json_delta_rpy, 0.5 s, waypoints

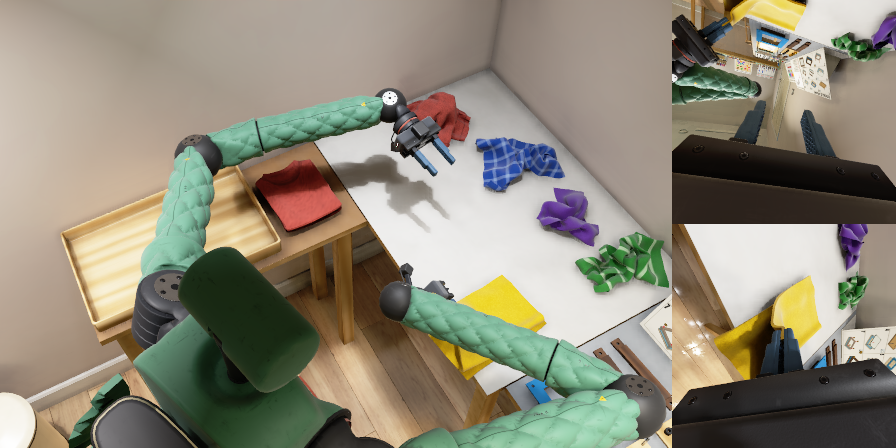R 606 -55 104, 67 -25 -70, 66 -24 71, 3. L 831 159 254, -17 -96 -23, 98 -18 0, 48. Base. Camera -148 -445 1620, 40 41 -82, 67 -74 -4

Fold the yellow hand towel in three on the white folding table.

{"right": {"position": {"x": 2.2, "y": -2.0, "z": 3.5}, "rotation": {"roll": 0.1, "pitch": 0.6, "yaw": 0.0}, "grip": 0.00}, "left": {"position": {"x": 5.3, "y": 8.2, "z": 6.8}, "rotation": {"roll": -3.5, "pitch": 0.9, "yaw": 0.2}, "grip": 0.45}}
